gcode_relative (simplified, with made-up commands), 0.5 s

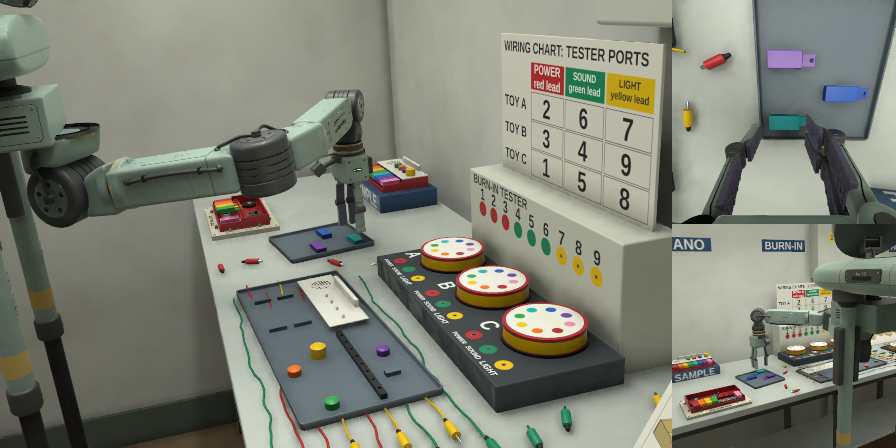R 759 128 54, 0 0 -100, -15 99 0, 54. Base. Camera 420 -1267 522, 20 93 -31, 97 -24 -9

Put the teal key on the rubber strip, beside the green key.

G91 G1 X-0.2 Y1.1 Z-17.4
